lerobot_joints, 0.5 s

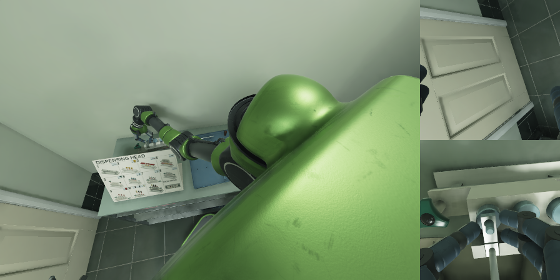R joints 5 42 49 34 -75 119, 730 -219 158, -8 -1 -100, -60 -80 5, 20, tips 0 -19 145, 12 18 147, -12 19 147. L joints 36 -13 114 2 -96 -20, 427 422 110, 68 18 -71, -68 -18 -71, 126, tips 0 75 145, 12 -74 147, -12 -74 147. Torso joints 744. Base. Head -52 55. Camera 79 -57 919, 35 -45 -82, -79 -61 0
{"right_j1.pos": 4.9, "right_j2.pos": 42.4, "right_j3.pos": 49.2, "right_j4.pos": 33.7, "right_j5.pos": -74.9, "right_j6.pos": 119.2, "right_grip.pos": 16, "right_thumb_x.pos": 0.0, "right_thumb_y.pos": -19.2, "right_thumb_z.pos": 145.4, "right_index_x.pos": 11.5, "right_index_y.pos": 18.1, "right_index_z.pos": 146.6, "right_middle_x.pos": -11.5, "right_middle_y.pos": 18.5, "right_middle_z.pos": 146.8, "left_j1.pos": 35.8, "left_j2.pos": -13.0, "left_j3.pos": 113.7, "left_j4.pos": 1.9, "left_j5.pos": -95.8, "left_j6.pos": -20.5, "left_grip.pos": 100, "left_thumb_x.pos": 0.0, "left_thumb_y.pos": 75.2, "left_thumb_z.pos": 145.4, "left_index_x.pos": 11.5, "left_index_y.pos": -74.1, "left_index_z.pos": 146.5, "left_middle_x.pos": -11.5, "left_middle_y.pos": -74.1, "left_middle_z.pos": 146.5, "t1.pos": 743.6, "forward.pos": 0.0, "left.pos": 0.0, "turn_left.pos": 0.0, "pan.pos": -52.1, "tilt.pos": 54.9}

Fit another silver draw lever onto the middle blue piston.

{"right_j1.pos": 4.7, "right_j2.pos": 32.9, "right_j3.pos": 70.5, "right_j4.pos": 33.7, "right_j5.pos": -74.7, "right_j6.pos": 119.4, "right_grip.pos": 17, "right_thumb_x.pos": 0.0, "right_thumb_y.pos": -21.2, "right_thumb_z.pos": 145.4, "right_index_x.pos": 11.5, "right_index_y.pos": 20.0, "right_index_z.pos": 146.6, "right_middle_x.pos": -11.5, "right_middle_y.pos": 20.5, "right_middle_z.pos": 146.9, "left_j1.pos": 35.8, "left_j2.pos": -13.0, "left_j3.pos": 113.7, "left_j4.pos": 1.9, "left_j5.pos": -95.8, "left_j6.pos": -20.5, "left_grip.pos": 100, "left_thumb_x.pos": 0.0, "left_thumb_y.pos": 75.2, "left_thumb_z.pos": 145.4, "left_index_x.pos": 11.5, "left_index_y.pos": -74.1, "left_index_z.pos": 146.5, "left_middle_x.pos": -11.5, "left_middle_y.pos": -74.1, "left_middle_z.pos": 146.5, "t1.pos": 743.6, "forward.pos": -0.1, "left.pos": 0.0, "turn_left.pos": 0.0, "pan.pos": -52.0, "tilt.pos": 55.0}
